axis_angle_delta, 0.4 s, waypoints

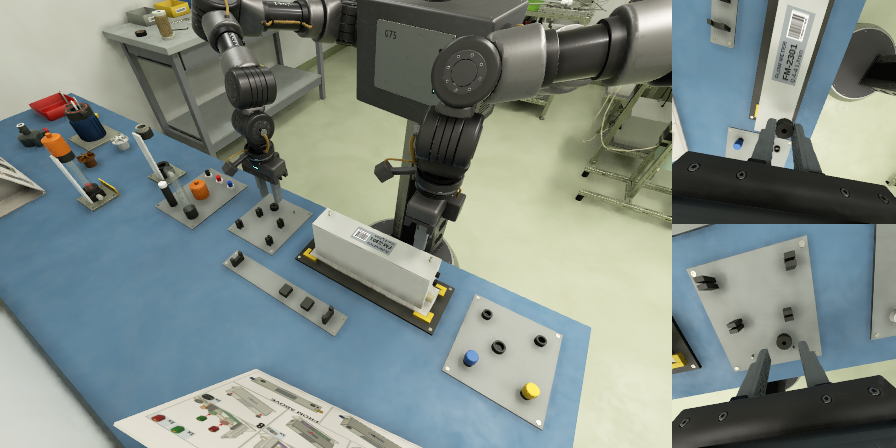R 523 -138 57, 0 0 -100, 16 -99 0, 38. L 481 288 174, 0 -1 -100, -98 -18 0, 22. Base. Camera 854 444 623, -48 -49 -73, -68 73 -4

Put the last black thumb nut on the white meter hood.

right position: 0.0 -0.1 0.0
left position: -0.3 2.3 0.0; rotation: 0.08 -0.03 1.00 5.5; gripper: 1.4
base: 0.0 0.0 0.0
